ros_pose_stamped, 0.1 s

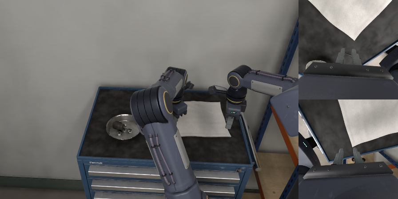R 463 29 101, 3 0 -100, 98 -17 3, 31. L 471 254 83, 2 1 -100, -77 -63 -2, 22. Camera -370 301 891, 77 4 -64, 6 -100 1
right_pose: {position: {x: 0.4633, y: 0.0290, z: 0.1012}, orientation: {x: 0.765, y: 0.644, z: 0.010, w: 0.011}}
right_gripper: {position: 0.0310}
left_pose: {position: {x: 0.4709, y: 0.2539, z: 0.0833}, orientation: {x: -0.903, y: 0.428, z: -0.008, w: 0.010}}
left_gripper: {position: 0.0221}

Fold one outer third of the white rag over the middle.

right_pose: {position: {x: 0.4695, y: 0.0294, z: 0.0855}, orientation: {x: 0.724, y: 0.689, z: 0.010, w: 0.010}}
right_gripper: {position: 0.0260}
left_pose: {position: {x: 0.4694, y: 0.2329, z: 0.0785}, orientation: {x: -0.863, y: 0.506, z: -0.008, w: 0.009}}
